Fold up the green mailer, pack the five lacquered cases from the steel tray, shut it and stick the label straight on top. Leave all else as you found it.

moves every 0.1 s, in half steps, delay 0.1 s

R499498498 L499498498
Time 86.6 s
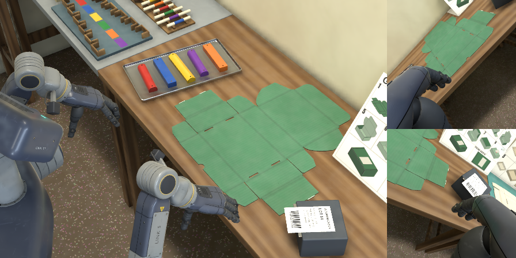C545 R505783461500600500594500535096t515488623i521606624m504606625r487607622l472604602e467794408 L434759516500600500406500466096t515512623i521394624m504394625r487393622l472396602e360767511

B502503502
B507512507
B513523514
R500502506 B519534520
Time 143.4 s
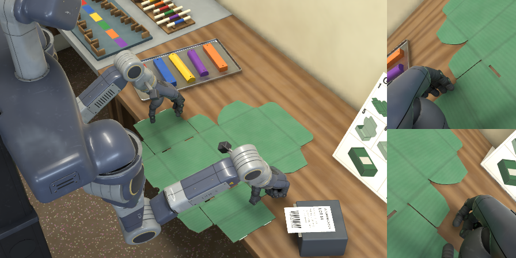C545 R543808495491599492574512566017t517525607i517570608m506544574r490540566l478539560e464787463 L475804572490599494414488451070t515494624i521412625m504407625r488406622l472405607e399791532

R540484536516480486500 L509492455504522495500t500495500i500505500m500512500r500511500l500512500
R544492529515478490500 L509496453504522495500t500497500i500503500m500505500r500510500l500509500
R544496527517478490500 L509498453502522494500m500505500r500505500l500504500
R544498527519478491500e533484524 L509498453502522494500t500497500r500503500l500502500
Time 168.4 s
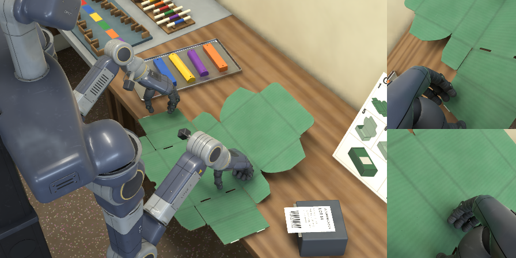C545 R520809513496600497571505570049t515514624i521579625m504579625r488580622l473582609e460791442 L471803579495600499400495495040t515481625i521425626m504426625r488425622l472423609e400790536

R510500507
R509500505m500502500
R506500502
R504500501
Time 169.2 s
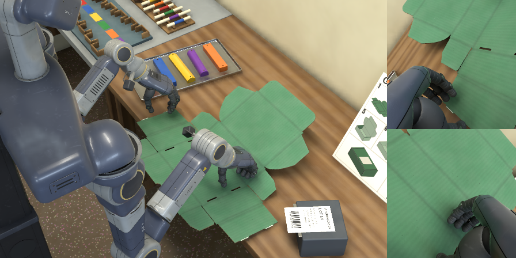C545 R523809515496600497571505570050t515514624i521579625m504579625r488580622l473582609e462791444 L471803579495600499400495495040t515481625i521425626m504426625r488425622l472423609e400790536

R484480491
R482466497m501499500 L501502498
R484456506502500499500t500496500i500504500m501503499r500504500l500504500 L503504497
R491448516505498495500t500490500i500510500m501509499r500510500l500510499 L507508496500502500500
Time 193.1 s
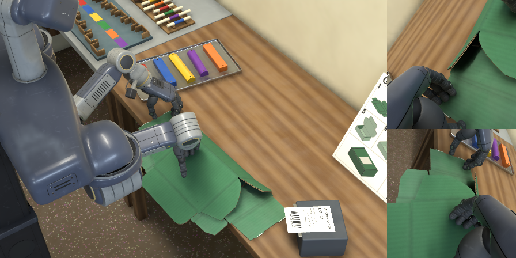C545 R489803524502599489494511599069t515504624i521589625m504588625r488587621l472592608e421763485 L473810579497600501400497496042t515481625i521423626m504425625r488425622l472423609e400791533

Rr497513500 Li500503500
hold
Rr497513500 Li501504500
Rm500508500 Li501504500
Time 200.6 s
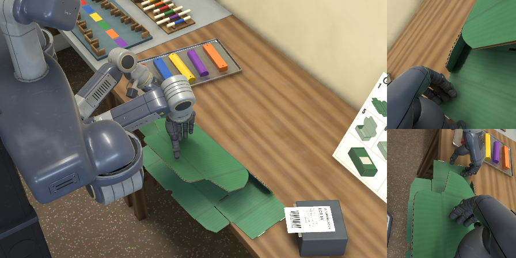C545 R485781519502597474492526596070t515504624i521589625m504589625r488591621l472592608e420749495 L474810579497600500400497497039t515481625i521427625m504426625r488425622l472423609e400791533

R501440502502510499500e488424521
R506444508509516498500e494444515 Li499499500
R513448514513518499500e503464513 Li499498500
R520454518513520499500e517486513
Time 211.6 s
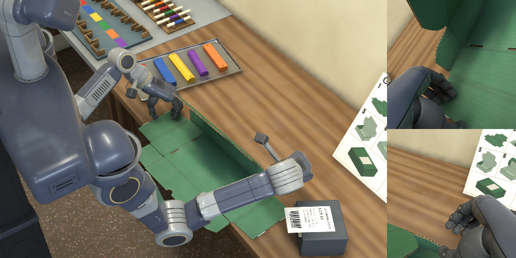C545 R552787500470587540579499561028t515525624i521568626m504568625r488569621l473571609e484784458 L473810579497600500400497497040t515481625i521426626m505426626r488425622l472423609e399791533

R493516509
R490526512
R488532513
R487538517
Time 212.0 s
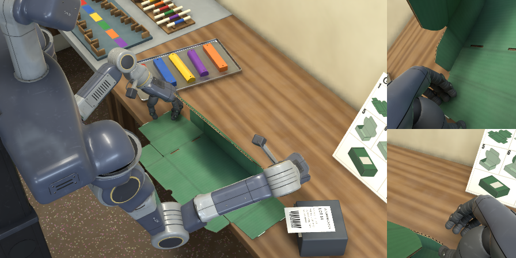C545 R551791502470586540579499561028t515525624i521568626m504568625r488569621l473571609e481785458 L473810579497600500400497497040t515481625i521426626m505426626r488425622l472423609e399791533

R484542518
R484540518
R487534517
R490526512
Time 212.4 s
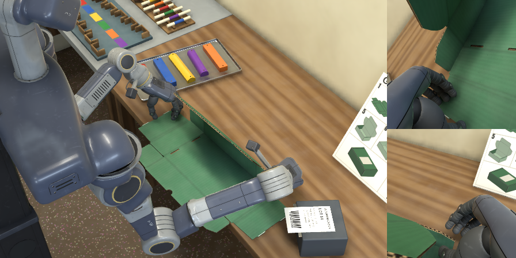C545 R548800506470587540579499561028t515525624i521568626m504568625r488569621l473571609e476787455 L473810579497600500400497497040t515481625i521426626m505426626r488425622l472423609e399791533

R491518510 Lm499500500
R495512505499500502500
Li500492501
Li501492500
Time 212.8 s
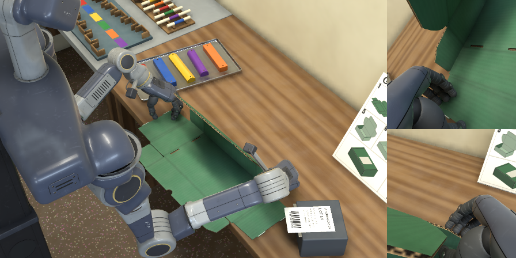C545 R547804507469586540579499562028t515525624i521568626m504568625r488569621l473571609e473788454 L473810579497600500400497497040t515481625i521426626m504426626r488425622l472423609e399791533

R500498500t500503500i500494499m500496500r499497500l500496500
Rr499496500l500495500
Rt500503501i500494500m500495500r500496500l500495500
Rt500503500i500496500m500495500r500496500l500495500
Rt500503500i500496500m500495500r500496500l500495500
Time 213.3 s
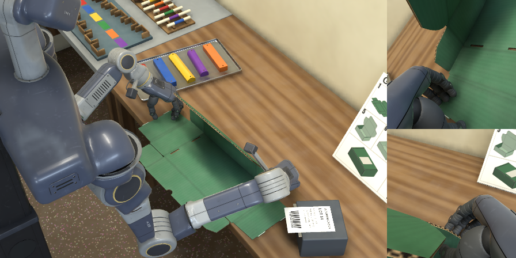C545 R547803507469586540579499561020t515528624i521562625m504564625r487565621l473567609e473788454 L473810579496600500400496497040t515481625i521426625m504426625r488425622l472423609e399791533

Rt500504500i500495500m500495500r500496500l500495500
Rt500504500i500496500m500495500r500495500l500494500
Rt500504500i500495500m500495500r500495500l500494500
Rt500504500i500495500m500495500r500495500l500494500
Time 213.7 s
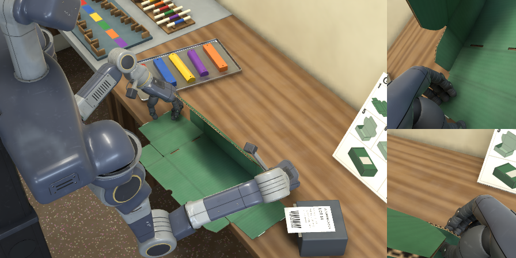C545 R547803507469586540579499561011t515532624i521557625m504558625r487561621l472560609e473788454 L473810579496600500400496497040t515481625i521426625m504426625r488425622l472423609e399791533

Rt499504500i500495500m500495500r500495500l500495500 Li500493502
Rt499504500i500496500m500496500r500495500 Lm501500501
Rt500504500m500497500r500495500
Rt500501500m500499500r500494500l500497500 Li500492501m501500500
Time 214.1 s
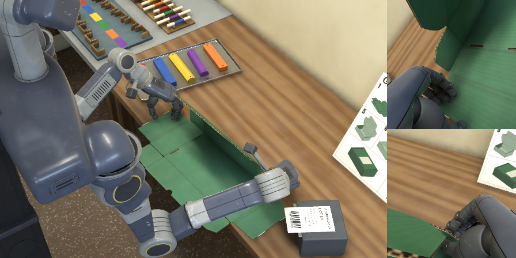C545 R547803507469586540579499561001t515536624i521553626m504552625r487554621l472554610e473788454 L473810579496600500400496497040t515481625i521426626m504426625r488425622l472423609e399791533

Rt502515494i499491496m500496497r500494500l500495500
Rt504529486i499484492m501492495
Rt505538479i498479489m501490494r501494497 Lm499500500
Rt505536480r502494497
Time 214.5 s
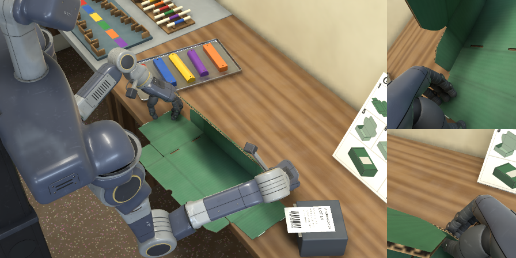C545 R547803507469586540579499561000t515537624i520551625m504551625r487549622l472550610e473788454 L473810579497600500400497497040t515481625i521426626m505426626r488425622l472423609e399791533

Ri499477489m501490495
Ri498477488r501496498
Rt503534481m500490495
hold
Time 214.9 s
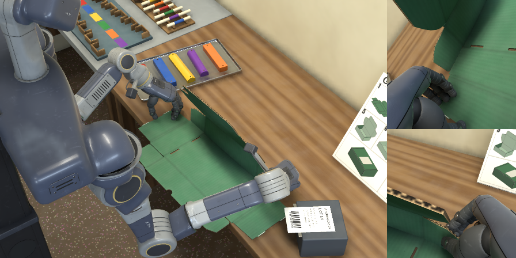C545 R547803507470586540579499561000t517540623i522552626m507550625r488547621l472548610e473788454 L473810579496600500400497497040t515481625i521426626m504426626r488425622l472423609e399791533

R494500498502504501500
R493500496504510501500 Li501492500
R490500493505518504500
R486500490507522504500
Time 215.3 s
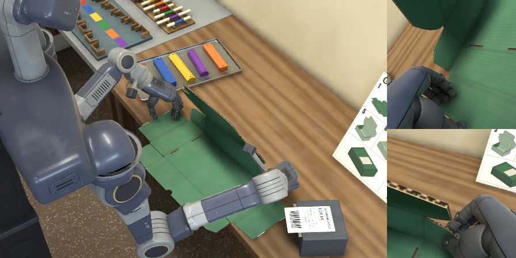C545 R546803507470586542580499560000t517540623i521552626m504550625r487546621l472548610e471789453 L473810579496600500400497497040t515481625i521426626m504426626r488425622l472423609e399791533

R484502489507526506500 Li501492501
R484502489509530507500
R482504489511530505500
R482504489513528506500
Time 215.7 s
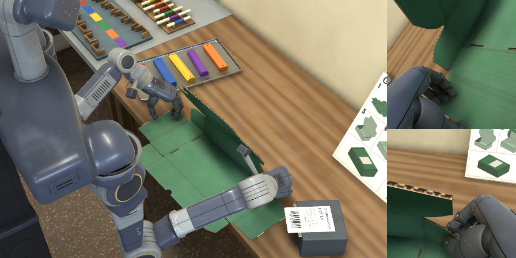C545 R544803505476583551590499544000t517539623i521552626m504549624r488546620l472548610e463791447 L473810579496600500400496497040t515481625i521426625m504426625r488425622l472423609e399791533

R482504489515528506500t502535481i498477488r501499500
R484504489515530504500
R484502491515530504500
R481500493515528504500
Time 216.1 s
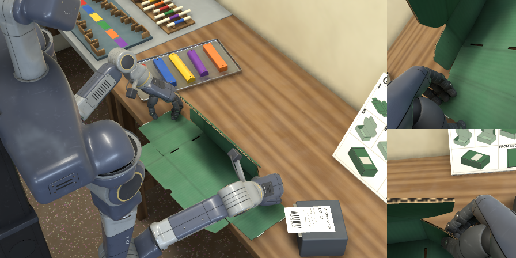C545 R540804504487576564598499521000t516539624i521551625m504549624r488547621l472548610e453791436 L473810579496600500400496497040t515481625i521425625m504426625r488425622l472423609e399791533

R481500493516530502500t502536480m501492496r500497498
R481500493515530500500
R481500495515530500500 Li500493502
R480500496516530502500
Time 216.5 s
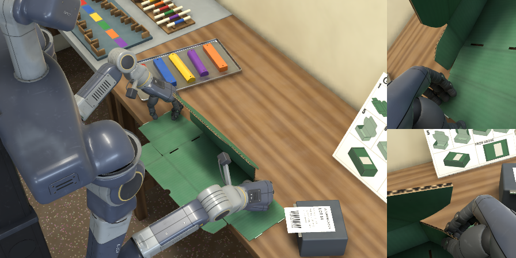C545 R537804502502569572600498499000t516538624i521551625m505549624r487548621l472548610e444788425 L473810579496600500400496497041t515481625i521425625m504425625r488425622l472423609e399791533

R480502496514530502500
R480502498513530499500
R477502500511530499500
R479502502511532499500 Li500494500
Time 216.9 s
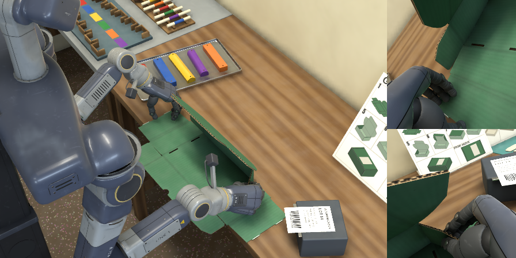C545 R533804502519562576597498477000t516538624i521550625m505550624r487548621l472548610e437785420 L473810578497600500400497497040t515481625i521425626m504426626r488425622l472423609e399791533

R478502504511532499500
R480502505509532498500
R479502507506532500500
R479500507506532500500
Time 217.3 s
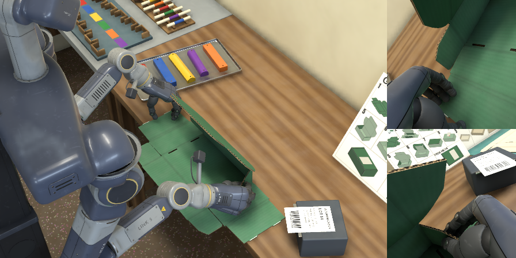C545 R530804502535558573590499457000t516538624i521550625m505550624r487549621l472548610e430783423 L473810578497600500400497497041t515481625i521425626m504426625r488425622l472423609e399791533

R481500507507532498500 Li500495501
R483500510505532497500
R483500510504532499500
R485500510504532499500
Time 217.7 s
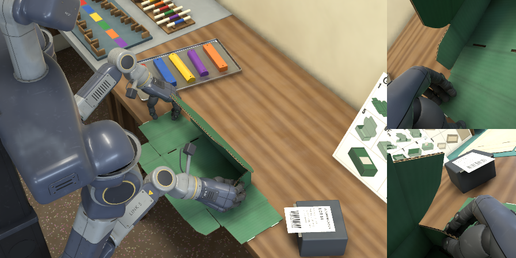C545 R526804503555555563576499435000t516538624i521550625m505550624r487549621l472548610e432785426 L473810578497600500400497497041t515481625i521425626m504426625r488425622l472423609e399791533

R487500511502528499500 Li500496501
R487498509502524501500
R490500507502520501500
R494500507502514501500 Li500496500
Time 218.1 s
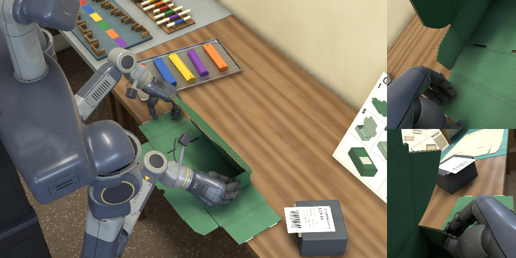C545 R523804505567554550560499420000t516538624i521550625m505550624r487549621l472548610e444789430 L473810578497600500400497497040t515481625i521425626m504426625r488425622l472423609e399791533

R497500503500508500500
Rt502536480m500493497r502495498
hold
hold
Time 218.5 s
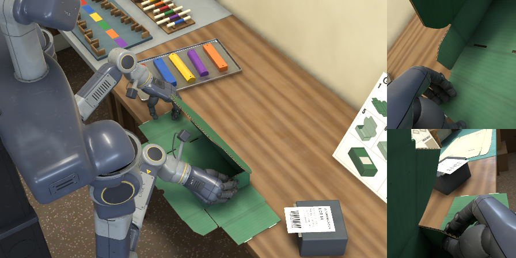C545 R523804505571554545554499416000t516538624i521550625m505550624r487549621l472548610e451790432 L473810579497600500400497497040t515481625i521425625m504426625r488425622l472423609e399791533

R498502499
R498504499
R498506499
R500508500 L496510499m501499500
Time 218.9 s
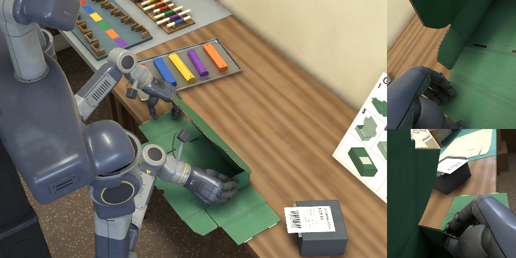C545 R523804505571554545554499416000t516538624i521550625m505550624r488549621l472548610e451790432 L473810579497600500400497497040t515481625i521425625m504426625r488425622l472423609e399791533

L496498499i500497501
L496480501
L496454501
R498506499502500501500 L494432500t500502500i500501500m499499500r500498500l500498500
